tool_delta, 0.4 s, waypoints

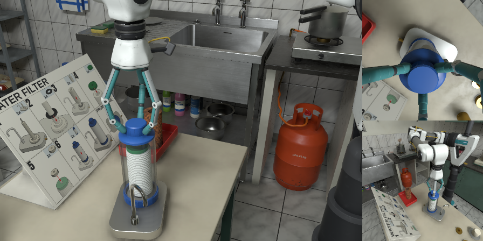R -97 381 647, 0 100 -1, -15 -1 -99, 40, tips 0 -25 198, 21 13 199, -25 15 199. Camera 618, 0 49 87, 100 0 0

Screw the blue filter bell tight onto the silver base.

R500501500500500499508t500494501i506503500m495503500
